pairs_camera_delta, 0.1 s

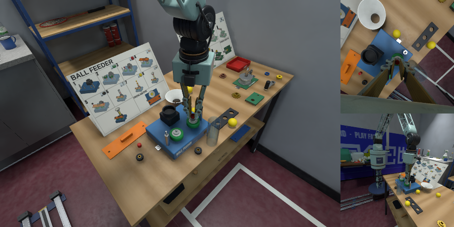R 91 -5 707, 8 71 70, 95 17 -28, 16. Base. Camera 626, -8 -71 -70

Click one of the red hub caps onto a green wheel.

position x=+1 y=+5 z=+5 rotation rx=+0.2 ry=+0.1 rz=-0.1 grip=-8 | base forward=+0 left=+0 turn_left=+0.0
